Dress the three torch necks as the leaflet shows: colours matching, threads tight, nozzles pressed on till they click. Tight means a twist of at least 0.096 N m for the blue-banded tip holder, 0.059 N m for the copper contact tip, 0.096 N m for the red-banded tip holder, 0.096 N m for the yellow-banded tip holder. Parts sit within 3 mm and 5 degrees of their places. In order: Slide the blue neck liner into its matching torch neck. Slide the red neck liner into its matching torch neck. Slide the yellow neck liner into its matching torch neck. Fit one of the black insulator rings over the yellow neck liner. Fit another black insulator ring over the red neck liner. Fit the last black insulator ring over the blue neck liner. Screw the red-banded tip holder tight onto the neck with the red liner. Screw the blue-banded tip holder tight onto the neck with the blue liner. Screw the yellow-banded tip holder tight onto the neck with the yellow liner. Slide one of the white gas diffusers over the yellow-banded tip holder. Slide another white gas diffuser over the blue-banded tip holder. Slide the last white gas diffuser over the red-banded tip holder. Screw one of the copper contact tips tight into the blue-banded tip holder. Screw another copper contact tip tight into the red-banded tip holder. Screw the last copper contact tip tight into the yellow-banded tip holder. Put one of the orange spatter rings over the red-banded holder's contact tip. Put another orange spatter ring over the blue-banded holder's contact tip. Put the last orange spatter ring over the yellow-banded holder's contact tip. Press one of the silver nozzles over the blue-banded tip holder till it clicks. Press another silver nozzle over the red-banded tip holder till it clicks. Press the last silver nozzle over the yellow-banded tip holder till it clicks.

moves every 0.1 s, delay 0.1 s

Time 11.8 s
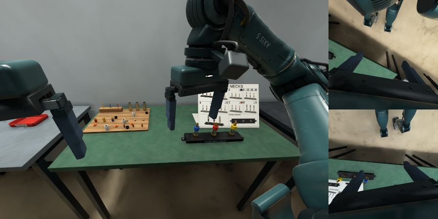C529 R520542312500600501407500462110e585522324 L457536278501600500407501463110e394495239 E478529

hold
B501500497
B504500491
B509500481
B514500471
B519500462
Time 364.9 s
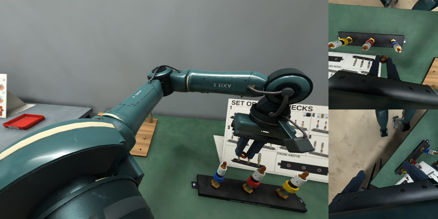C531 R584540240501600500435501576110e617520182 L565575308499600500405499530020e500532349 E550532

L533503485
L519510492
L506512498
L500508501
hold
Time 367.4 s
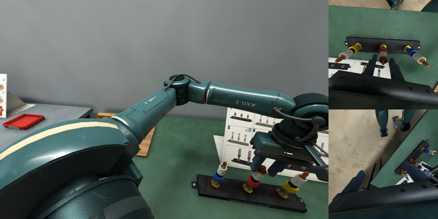C531 R584540240501600500435500576110e617520182 L577586303500600500405500530035e513537342 E550532

L490466504500494500500e492479502
L479465508500494500500
L465478512500494500500
L453494516500494500500
L448505518500494500500
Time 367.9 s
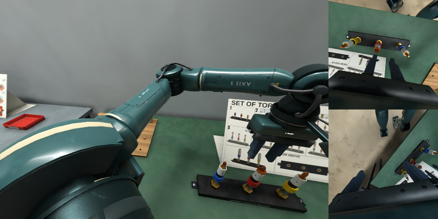C531 R584540240501600500435500576110e617520182 L568572306500600500402500521035e506530346 E550532

L447508519499494501500
L447510518499494501500
L447510518500494501500
L448509518500494501500
L448509518500494501500
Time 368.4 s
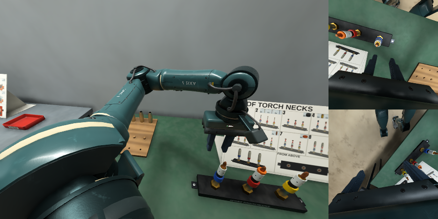C531 R584540240501600500435500576110e617520182 L541576315501600500400501510035e478534355 E550532

L447510518499494501500
L448510518499494501500
L448509518500494500500
L449509518500494500500
L449509518500494501500
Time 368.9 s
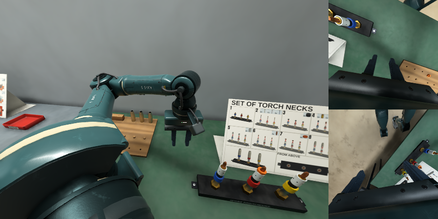C531 R584540240501600500435500576110e617520182 L514580325501600500400501499035e445540352 E550532

L449509518500494501500
L448509518500494501500
Re500500501 L448509518500494500500e446510451
L449508519500494500500e452511448
L450508519500494500500e461512448
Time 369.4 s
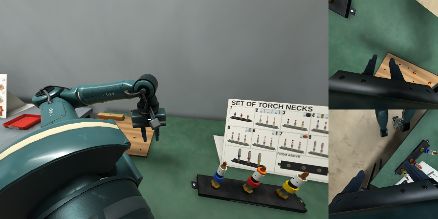C531 R584540240501600500435500576110e617520182 L486585335500600500401500488035e412545331 E550532

L449509519500494501500
L449509518500494501500
L449509519500494501500
L449509519501494501500e484492457
L448509519501494500500e489492462
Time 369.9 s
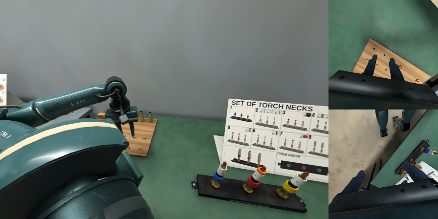C531 R584540240501600500435500576110e617520182 L459590344500600499403500477035e396549305 E550532

L448509519501494501500e493496470
L449509519500494501500e495502477
L449509520500494500500e497500483
L448509520500493500500e498502487
L448508519500494501500e499502493
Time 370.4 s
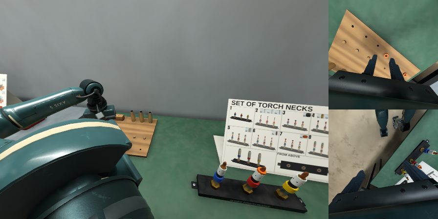C531 R584540240501600500435500576110e617520182 L432594354501600500406500467035e393547290 E550532

L449509519501494501500e500501498
L449510520501494501500e500500501
L448509520500494501500e501500507
L450510519500494501500e502502512
L458514517500494501500
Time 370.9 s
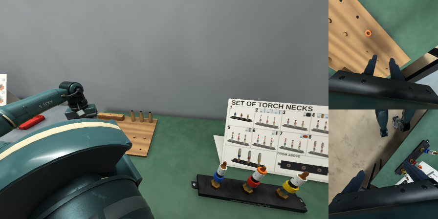C531 R584540240501600500435500576110e617520182 L404599363500600500410500456035e392548289 E550532

L468518513501494501500
L483518508
L495514504
L501508501500500500500
hold
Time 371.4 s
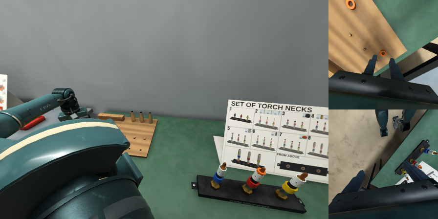C531 R584541240501600500435500576110e617521182 L390608368500600500414500449035e393550293 E550532

hold
hold
hold
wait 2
L500507500
L500514500
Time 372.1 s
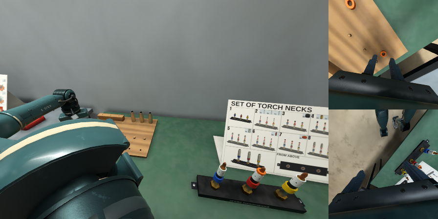C531 R584541240501600500435500576110e617521182 L390609368500600500414500449035e393550293 E550532

L500518501e501509501
L500517501
L500515500
L500512500
L500508500
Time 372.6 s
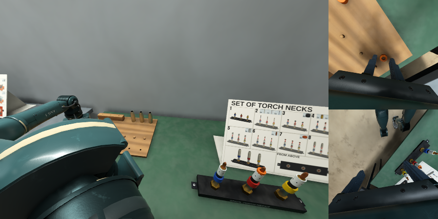C531 R584541240501600500435500576110e617521182 L390617368500600500414500449035e394553294 E550532

L500505500
hold
hold
L500500500500500500474
hold
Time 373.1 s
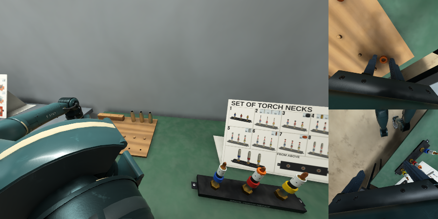C531 R584541240501600500435500576110e617521182 L390619368500600500414500449035e394554294 E550532

hold
hold
L500499500
L500493500
L500486500
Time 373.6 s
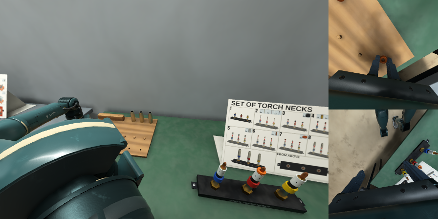C531 R584541240501600500435500576110e617521182 L390619368500600500414500449020e394554294 E550532

L500479500
L500477500e499495498
L500481500
L500487500
hold
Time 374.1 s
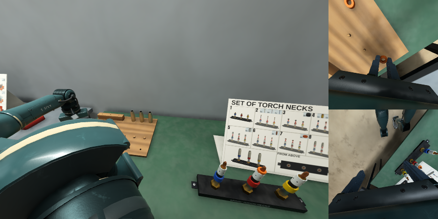C531 R584540240501600500435500576110e617520182 L390608368500600500414500449020e393550293 E550532

L500498500
hold
hold
L511498497
L523495492
L536492488e498499489
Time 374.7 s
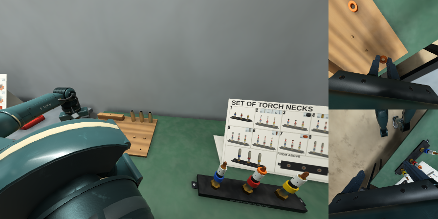C531 R584540240501600500435500576110e617520182 L393606368500600500414500449020e393549293 E550532

L544490485e499502491
L550489484
L551489483500500499500
L552489482e500498501
L551488483e501501506
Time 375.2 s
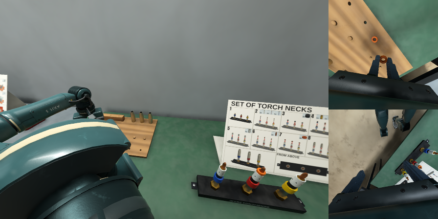C531 R584541240501600500435500576110e617521182 L420601359499600500414500449020e392549288 E550532

L551488483e501501509
L551488483e502498514
L552489482e504497520
L551489482e505499524
L551488482e508499530
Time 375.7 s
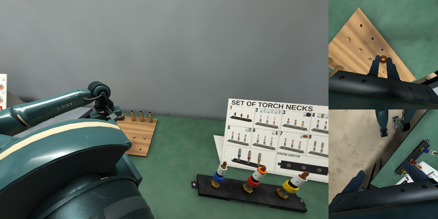C531 R584540240501600500435500576110e617520182 L444595351499600500414499449020e393548294 E550532

L550489482e509499533
L551489481e515498540
L550488481
L549489480
L549489480
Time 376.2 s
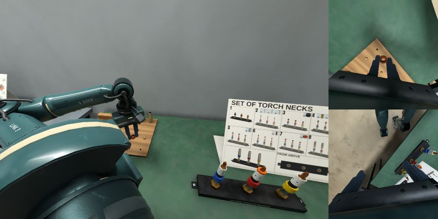C531 R584540240501600500435500576110e617520182 L471589341499600500414500450020e400547313 E550532

L549489480
L549489480
L549489479
L549489479
L548489479e562491536
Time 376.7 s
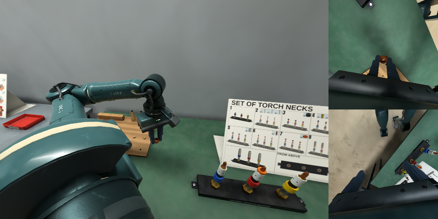C531 R584540240501600500435501576110e617520182 L497584330499600500414500450020e421543339 E550532

L548489478e564488530
L548488478
L549489478
L549489478
L549489478
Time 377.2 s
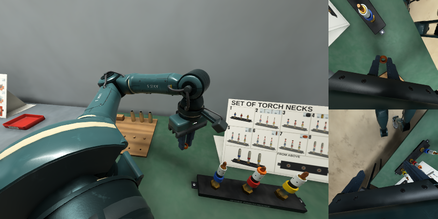C531 R584540240501600500435501576110e617520182 L523578319499600500414499450020e455538355 E550532

L550489478
L548491479e556487493
L541498482
L533505485501500499500
L519511492
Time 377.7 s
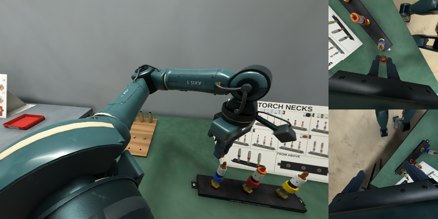C531 R584540240501600500435500576110e617520182 L546574308500600500414499450020e486533354 E550532

L506512497
L500508500
hold
hold
hold
hold
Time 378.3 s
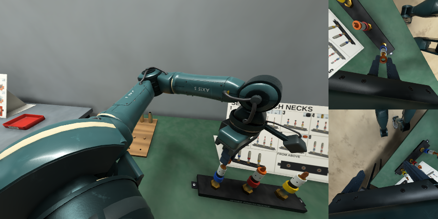C531 R584540240501600500435500576110e617520182 L550578307500600500414500450020e491534352 E550532

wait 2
L499506501
L499511501
L499514501
L500514501
L500513500
L499511500
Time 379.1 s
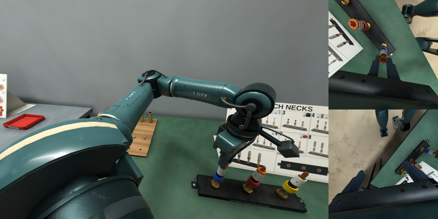C531 R584540240501600500435500576110e617520182 L550583307500600500414500450020e490537353 E550532

L499507500
L500505501500500500515
hold
hold
hold
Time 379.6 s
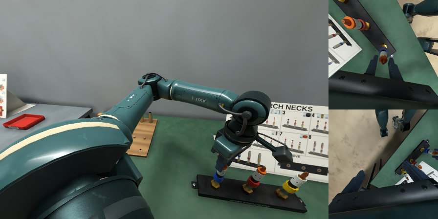C531 R584540240501600500435500576110e617520182 L550587307500600500414500450035e490539353 E550532

hold
hold
L500488500
L498477502
L487476512
L474484524
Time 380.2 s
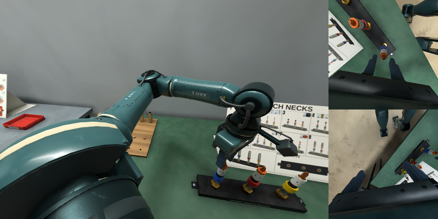C531 R584540240501600500435500576110e617520182 L549581308501600500414501450035e490537353 E550532

L463495532
L457505533
L454510531500500501500e438507501
L452511527
L451510524
